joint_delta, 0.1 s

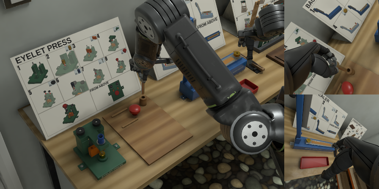R joints 118 6 -100 102 79 -81 98, 466 89 279, 0 0 -100, 100 0 0, 81, tips 13 -10 103, 18 89 104, 3 89 105, -11 90 102, -24 88 86. L joints -35 145 -12 107 27 -7 125, 520 411 142, 0 0 -100, -98 -17 0, 16, tips 12 -23 104, 20 -52 105, 5 -53 105, -8 -35 47, -18 -34 43. Torso joints 705. Base. Camera -425 475 939, 73 -5 -68, -5 -100 1

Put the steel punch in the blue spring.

R500500500501500500501500 L571520450531634522383485t502479493i498512496m500509496r500500500l500500500 B500500500
